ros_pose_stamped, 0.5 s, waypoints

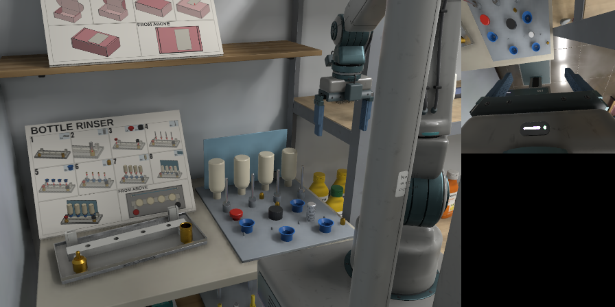R 382 -73 299, 0 0 -100, 0 -100 0, 110. Base. Camera -469 473 633, 88 -28 -38, -30 -95 0
pose: {position: {x: 0.3817, y: -0.0734, z: 0.2985}, orientation: {x: 1.000, y: 0.000, z: -0.001, w: 0.000}}
gripper: {position: 0.1100}
base: {forward: 0.0000, left: 0.0000, turn_left: 0.000}

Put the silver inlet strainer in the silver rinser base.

pose: {position: {x: 0.3801, y: -0.0747, z: 0.2983}, orientation: {x: 1.000, y: 0.000, z: 0.000, w: 0.000}}
base: {forward: 0.0132, left: 0.0003, turn_left: 0.053}
